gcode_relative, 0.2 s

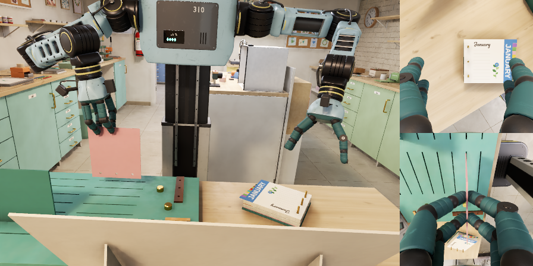R 384 -197 204, -4 17 -98, -100 0 4, 0, tips 18 -5 129, 19 7 130, -19 7 130, -19 -5 131. L 426 347 180, 36 -23 -91, -54 -84 0, 112, tips 18 66 131, 19 -66 131, -19 -66 131, -19 66 131. Base. Camera 1062 40 441, -94 2 -33, 0 100 4

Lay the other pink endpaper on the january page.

T1 G91 G1 X0.4 Y0.5 Z48.4
